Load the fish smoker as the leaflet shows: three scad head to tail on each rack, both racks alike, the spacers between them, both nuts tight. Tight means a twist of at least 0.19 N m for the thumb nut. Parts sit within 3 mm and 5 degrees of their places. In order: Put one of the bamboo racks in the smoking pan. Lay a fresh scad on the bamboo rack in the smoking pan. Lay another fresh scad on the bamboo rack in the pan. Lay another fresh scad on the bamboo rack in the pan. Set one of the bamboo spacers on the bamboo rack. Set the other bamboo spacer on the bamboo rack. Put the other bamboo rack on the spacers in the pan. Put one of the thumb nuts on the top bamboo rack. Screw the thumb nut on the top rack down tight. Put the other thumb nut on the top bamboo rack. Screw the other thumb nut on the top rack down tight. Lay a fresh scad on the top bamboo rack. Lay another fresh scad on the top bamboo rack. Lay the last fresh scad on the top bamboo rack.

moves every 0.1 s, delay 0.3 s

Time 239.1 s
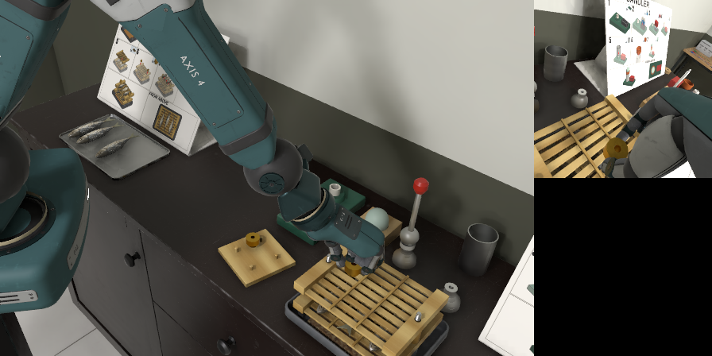C537 R536648392508597525592503461012t515527624i515565625m507545563e450528390

R520500486500502500500
R520501486500502500500
R519501487500502499500
R518503488
R516506489500501500500
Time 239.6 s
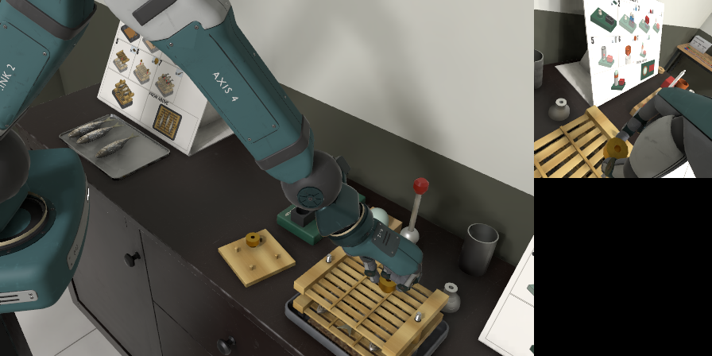C537 R548648385509597524590503457012t515527624i515565625m507545563e457532387

R514509490500501500500
R511510492500501499500
R506507496
hold
R499499499500500500500
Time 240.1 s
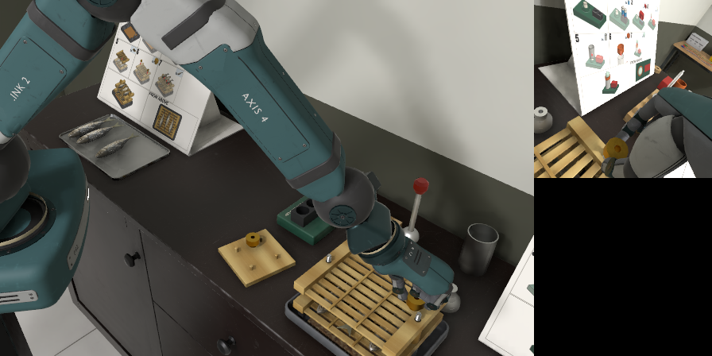C537 R557652379510597524589502455012t515527624i515565625m507545563e464538385

R499499499
R500500500
R501501501
R502501501
R502501501
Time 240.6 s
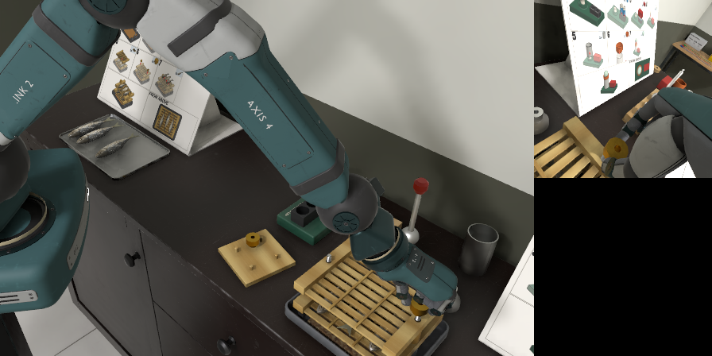C537 R557653379510597524589502455012t515527624i515565625m507545563e464538384

R502502502
hold
hold
hold
R499500500
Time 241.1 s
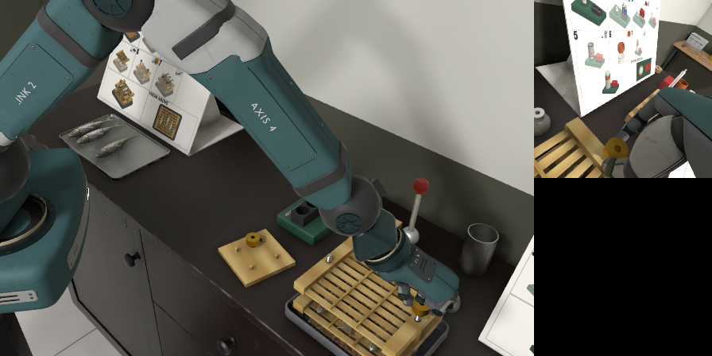C537 R558654380510597524589502455012t515527624i515565625m507545563e465539385

R499501500
R500502500
R500502500
R500502500
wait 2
R500500500
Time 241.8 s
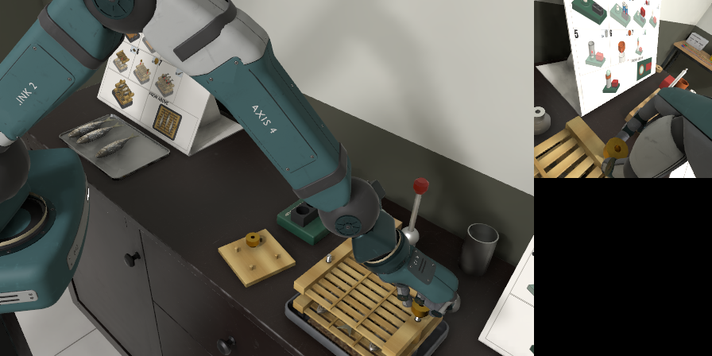C537 R558655380510597524589502455012t515527624i515565625m507545563e466540385

hold
hold
R500501500
R500501501
R500501501
R500502500
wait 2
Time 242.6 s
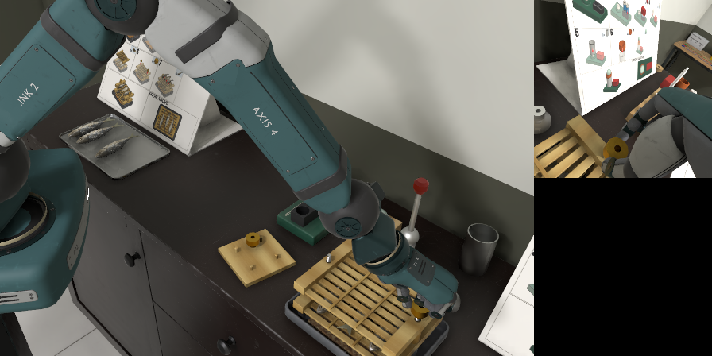C537 R558655380510597524589502455012t515527624i515565625m507545563e466540385

hold
R500500501
R500501500
R500502500
R500502500
hold
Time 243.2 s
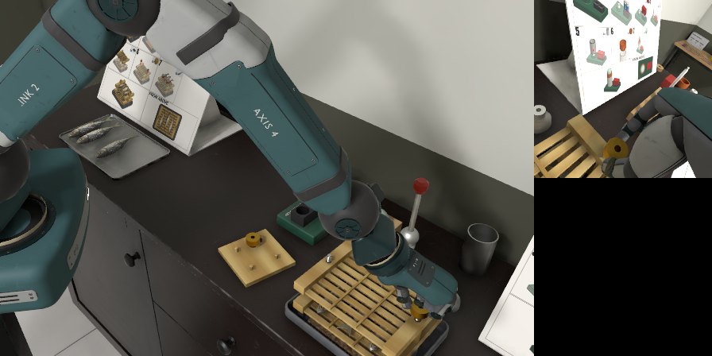C537 R558656380510597524589502455012t515527624i515565625m507545563e466541385

hold
hold
R500500500
R500501500
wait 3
R499500500503504498500
R499501499506508497500
R499501499507510496500
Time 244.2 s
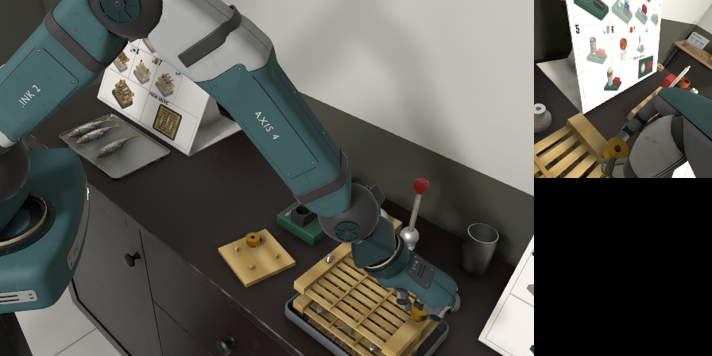C537 R558657380510597524589502455012t515527624i515565625m507545563e467541384

R498501499508511494500
R498501499509511493500
R498501498509511493500
R498501498509511493500
R498501499509510492500
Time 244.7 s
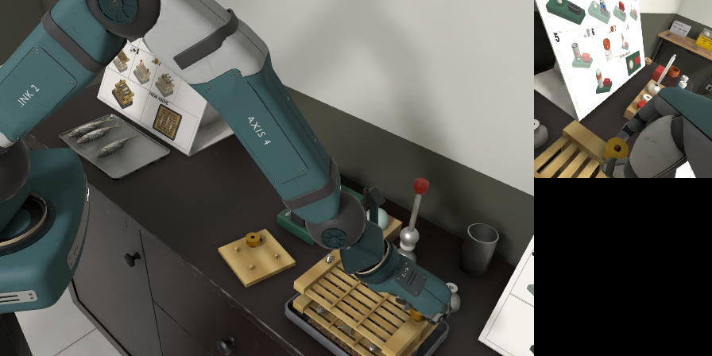C537 R558657380524591534579502439012t514528624i515565625m507545563e466541384

R498501499508509492500
R498501499507507493500
R499501499504504496500
hold
hold
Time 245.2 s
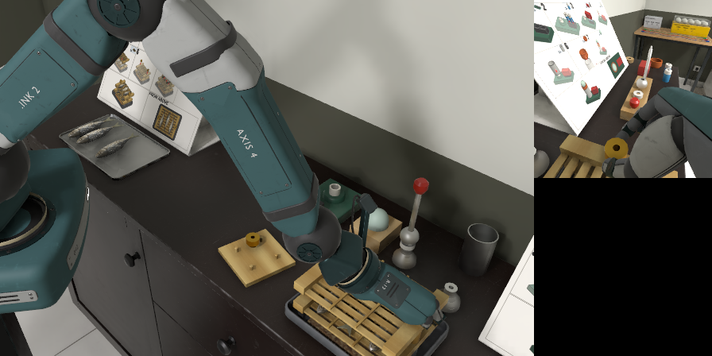C537 R558657380543580542568502426012t514528624i515565625m507545563e467542383

R500500500t501505499i501496499
Rt499500500i500499500
Rt500498500i500502500
Rt500496500i500503500
Rt500497500
hold
Ri500501500m500499505
Rt501499500i500501500m500499506
Ri500502500m500500507
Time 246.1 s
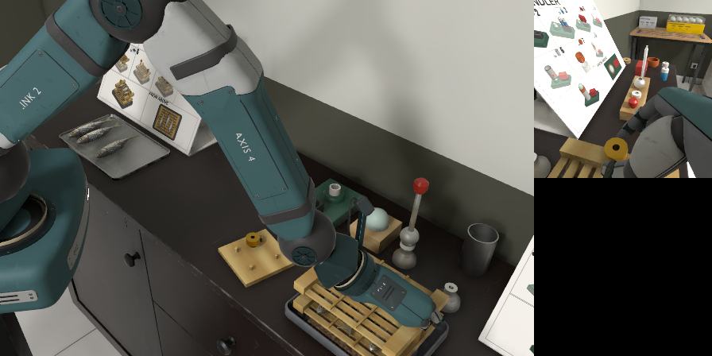C537 R558657380544579542567502426018t514524624i515569625m507545563e467542383

Rm499500506
Rm499500505
Rm500500502
Rm500500502
R500497500500499502500
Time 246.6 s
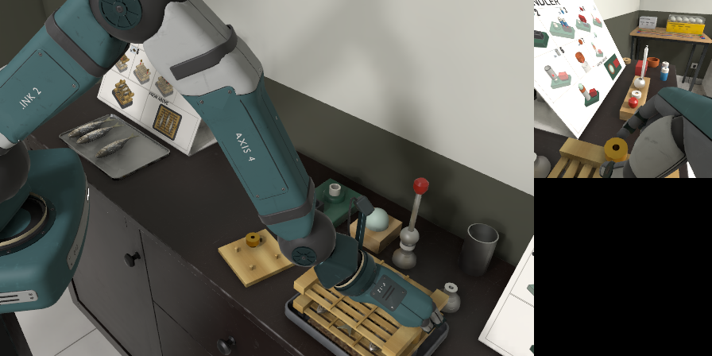C537 R558657380544579542567502426019t515523624i515571625m506543572e467542383

R500493501499498505500
R501490501497496509500
R502489501496494512500
R502491501495493513500
R501493501494491513500
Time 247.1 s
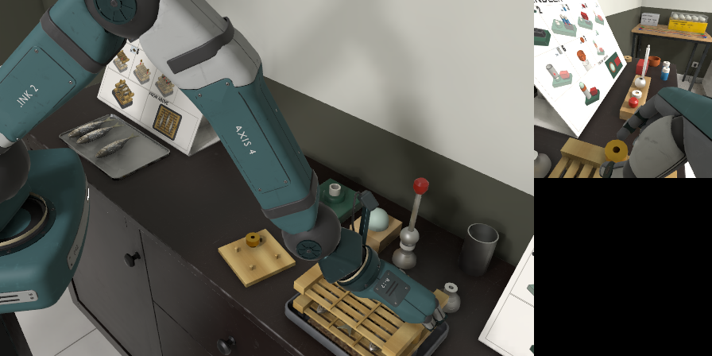C537 R557655380537583542569506428019t515523624i515571625m506543574e465540384

R500495501494489512500
R500496501493488512500
R501497501493486511500
R501497501493485510500
R500498501493485509500
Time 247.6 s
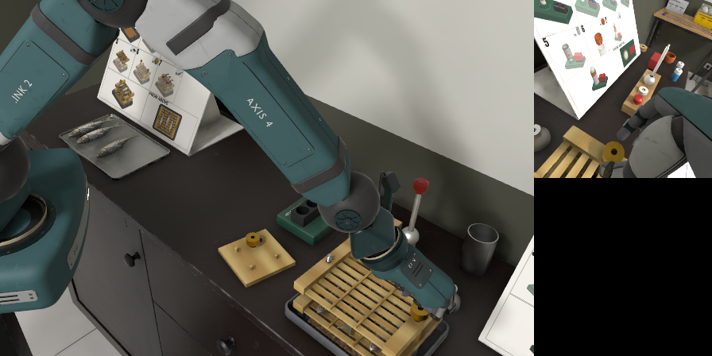C537 R557651380509593536579516440019t515523624i515571625m506543574e464538384

R499499501493485507500
R498500501493484506500
R498500501493484505500
R499500501494485505500
R499500500494486504500
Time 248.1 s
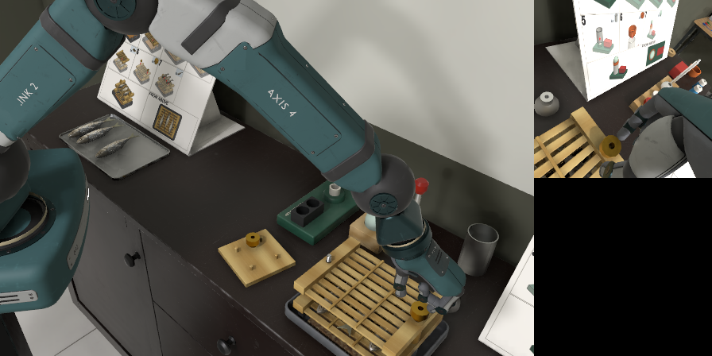C537 R555651380485597521590522463019t515523624i515571625m506543574e466540385

R498501500495486503500
R499500500495487502500
R499500500497491502500
R499500500499496501500
R500500500
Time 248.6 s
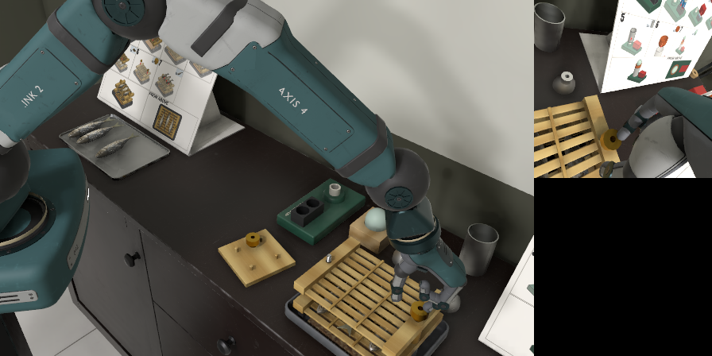C537 R554651379475597505596525486019t515523624i515571625m506543574e468542385

R500500500500500500500
hold
R500501500
R501503500
R500503499
R497502498
R494502497500501500500i499501501
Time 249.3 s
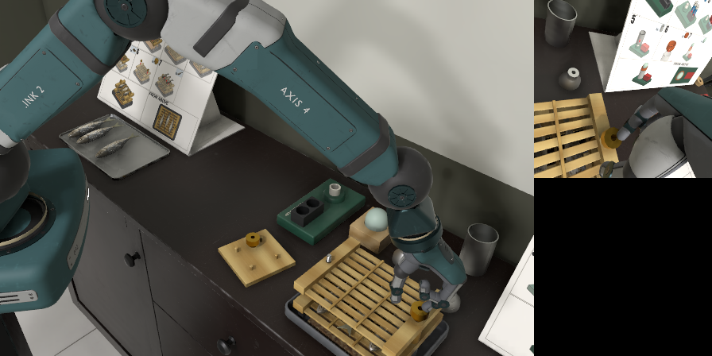C537 R554651379474597503596526489019t515523624i515571625m506543574e468542385

R493502498
R493502500
R493502502
R494503503500499501500
R494504505
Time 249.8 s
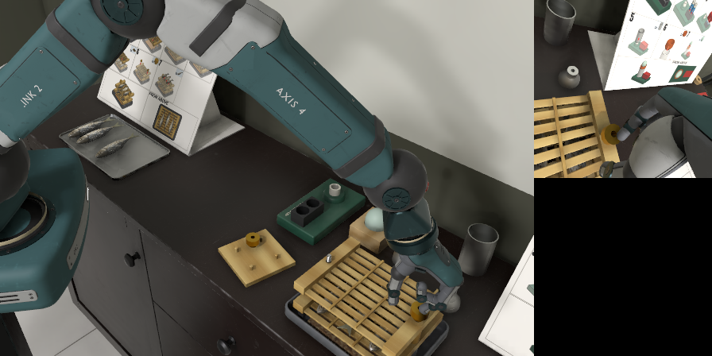C537 R553651379475597503596525488019t515523624i515571626m506543574e467541385

R495504507500499502500i501495499
R496505508500499502500
R498504508500499501500i502493499
R499504507500498501500i502494500
R501503507i502493500
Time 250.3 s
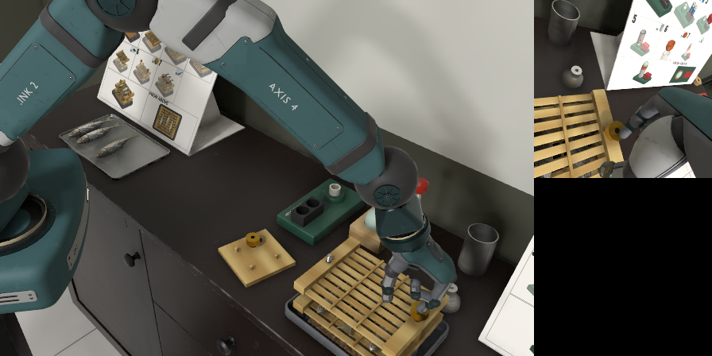C537 R551651381475597503596525489021t515523624i514574626m506543574e466540386

R503503508i502493499
R505503508i503493499
R505502507
R505501505
R505501502
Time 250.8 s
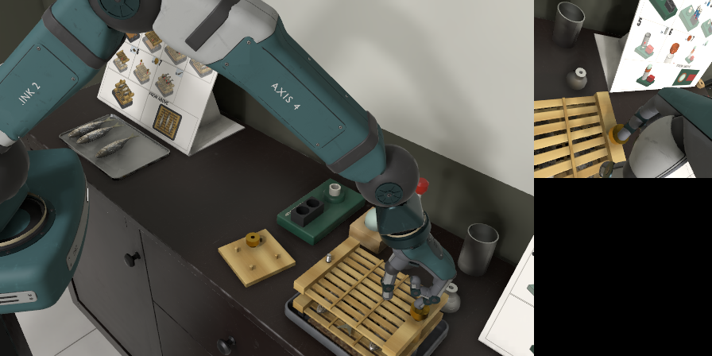C537 R552652382475597502596525491019t515523624i514571625m506543574e467541386

R505500500i501498500
R504500499500500500500
R503500497500501500500i500502501
R501500495i499504501
R499501494500501500500i499504501
